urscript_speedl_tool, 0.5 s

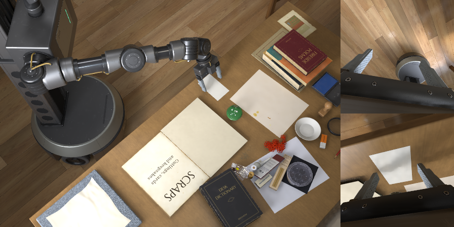R 148 1593 949, 29 91 -31, 73 0 68, 90. L -41 1462 1455, 0 100 0, -3 0 -100, 110. Camera 2364, -2 90 44, 100 3 0

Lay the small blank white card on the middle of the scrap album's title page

speedl(in_tool([0.005, 0.001, 0.010, 0.00, 0.00, -0.01]), a=5) # right
rq_move(46) # right
speedl(in_tool([0.000, 0.000, 0.000, 0.00, 0.00, 0.00]), a=5) # left
rq_move(0) # left
